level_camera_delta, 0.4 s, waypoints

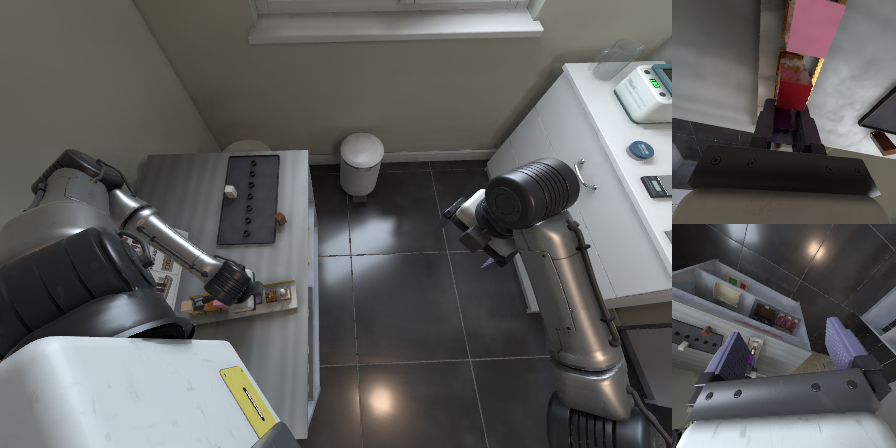R 241 475 172, 0 100 0, 65 0 -76, 94. L -232 770 119, 0 100 0, -16 0 99, 24. Base. Camera 856, 0 92 40, 100 0 0

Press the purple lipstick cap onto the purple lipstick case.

L500509500500500500492 B500500500
